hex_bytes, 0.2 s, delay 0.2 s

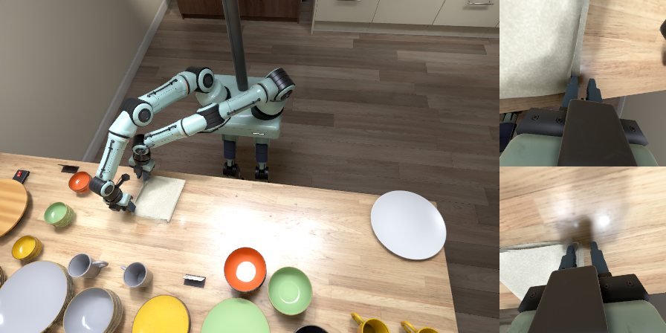R -600 1125 439, 0 100 0, -99 0 16, 30. L -561 1114 587, -32 93 -15, -92 -27 28, 20. Camera 1143, -6 87 49, 100 6 0

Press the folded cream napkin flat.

80E84174A800800800AD989E6A67118897E07D9C9E
